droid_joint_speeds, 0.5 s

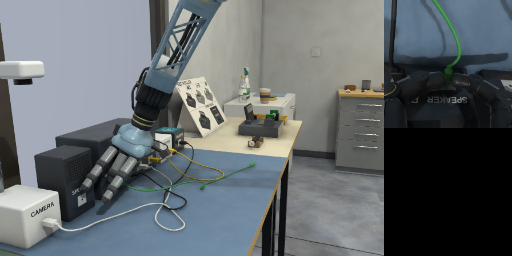R joints -12 71 -39 84 -91 -34 24, 904 -170 43, 41 0 -91, 16 99 7, 4, tips 0 -15 158, 30 126 156, 0 13 161, -30 126 155. Torso joints 605. Camera 603 678 382, 11 -97 -21, -99 -11 -1

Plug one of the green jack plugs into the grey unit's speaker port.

[0.00, 0.00, 0.00, 0.00, 0.00, 0.00, -0.01, 1.00, 0.000, -0.005, 0.004, 0.000, 0.000, 0.000, 0.000, 0.007, 0.006, 0.000, 0.000, 0.000, 0.000]
